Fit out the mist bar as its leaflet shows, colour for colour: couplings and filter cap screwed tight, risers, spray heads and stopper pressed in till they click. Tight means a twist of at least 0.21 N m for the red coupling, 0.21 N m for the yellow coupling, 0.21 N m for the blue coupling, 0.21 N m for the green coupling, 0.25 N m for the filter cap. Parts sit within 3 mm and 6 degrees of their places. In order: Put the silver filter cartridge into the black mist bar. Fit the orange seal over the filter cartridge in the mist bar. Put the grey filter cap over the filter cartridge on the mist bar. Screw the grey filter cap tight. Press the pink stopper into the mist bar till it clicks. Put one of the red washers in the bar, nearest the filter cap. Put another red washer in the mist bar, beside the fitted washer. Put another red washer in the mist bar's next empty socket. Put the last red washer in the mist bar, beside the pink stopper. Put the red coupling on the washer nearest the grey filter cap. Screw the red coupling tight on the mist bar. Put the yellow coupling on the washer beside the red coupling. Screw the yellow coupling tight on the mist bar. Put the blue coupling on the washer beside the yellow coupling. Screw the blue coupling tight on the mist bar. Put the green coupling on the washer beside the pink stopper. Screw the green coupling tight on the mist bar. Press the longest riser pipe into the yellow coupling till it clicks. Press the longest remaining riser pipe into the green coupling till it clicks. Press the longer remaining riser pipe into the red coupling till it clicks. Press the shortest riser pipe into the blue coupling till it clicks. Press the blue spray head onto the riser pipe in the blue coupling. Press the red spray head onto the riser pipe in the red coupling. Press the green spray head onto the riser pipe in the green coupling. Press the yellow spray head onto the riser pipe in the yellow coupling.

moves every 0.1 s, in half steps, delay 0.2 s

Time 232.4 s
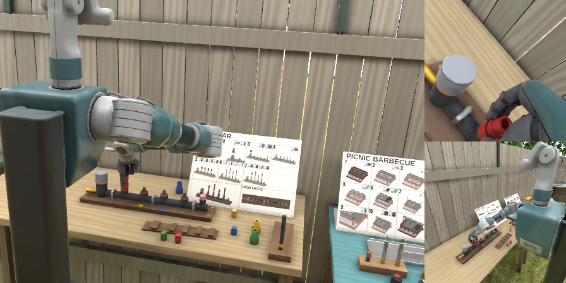C518 R423666628499600500493500600022t515528624i524564625m507567625r489543556l478542551e499602566

R505502503499542497500e469512513
R505502503499542497500e467514512
R505502503501542498500e466516510
R506502501499542497500
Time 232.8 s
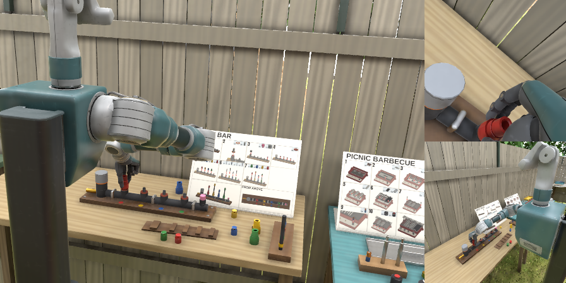C518 R423666628499600500521500598022t515528624i524564625m507567625r489543556l478542551e493605568

R506500501499542497500
R504502500500542496500
R504502500500542496500
R507502499499542497500
